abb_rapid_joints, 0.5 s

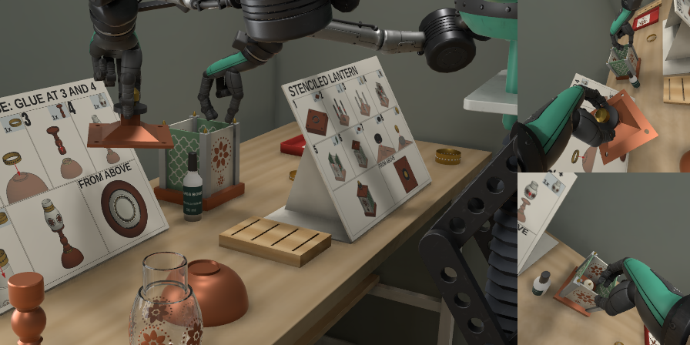R joints 38 19 -46 86 9 -71 47, 577 -86 178, 7 -1 -100, 100 -5 7, 23, tips 15 28 124, 24 66 125, 7 66 125, -10 42 59, -22 41 54. L joints 65 52 -67 80 95 -58 -36, 558 231 259, 0 0 -100, -58 82 0, 43, tips 15 -16 124, 24 -75 126, 6 -74 124, -10 -43 56, -22 -42 51. Torso joints 379. Camera -162 1192 525, 43 -85 -30, -89 -46 2
T_ROB_R: MoveAbsJ [37.9,19.0,-45.6,86.0,8.9,-71.3,46.6], vmax, fine, tool0;
T_ROB_R: g_MoveTo 23.0;
T_ROB_R: Set_thumb [14.9,28.0,123.9];
T_ROB_R: Set_index [23.7,66.0,124.9];
T_ROB_R: Set_middle [6.6,65.9,125.1];
T_ROB_R: Set_ring [-10.2,41.7,59.4];
T_ROB_R: Set_little [-21.9,40.5,53.7];
T_ROB_L: MoveAbsJ [64.9,52.4,-66.6,80.1,95.2,-58.2,-36.4], vmax, fine, tool0;
T_ROB_L: g_MoveTo 43.1;
T_ROB_L: Set_thumb [14.6,-16.2,124.4];
T_ROB_L: Set_index [24.0,-75.1,125.6];
T_ROB_L: Set_middle [6.0,-73.6,124.5];
T_ROB_L: Set_ring [-10.2,-42.8,56.0];
T_ROB_L: Set_little [-21.9,-41.5,50.6];
Set_torso [379.3];

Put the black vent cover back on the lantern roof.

T_ROB_R: MoveAbsJ [36.2,29.3,-39.1,96.2,19.5,-77.8,42.2], vmax, fine, tool0;
T_ROB_R: g_MoveTo 32.3;
T_ROB_R: Set_thumb [14.9,23.6,124.2];
T_ROB_R: Set_index [23.7,69.9,125.4];
T_ROB_R: Set_middle [6.6,69.9,125.5];
T_ROB_R: Set_ring [-10.2,40.7,65.1];
T_ROB_R: Set_little [-21.5,39.8,57.9];
T_ROB_L: MoveAbsJ [64.8,52.4,-66.6,80.1,95.2,-58.1,-36.4], vmax, fine, tool0;
T_ROB_L: g_MoveTo 28.6;
T_ROB_L: Set_thumb [15.8,-43.0,118.3];
T_ROB_L: Set_index [22.0,-62.6,123.6];
T_ROB_L: Set_middle [6.4,-59.8,120.6];
T_ROB_L: Set_ring [-10.4,-43.1,55.9];
T_ROB_L: Set_little [-21.3,-41.1,51.5];
Set_torso [380.2];
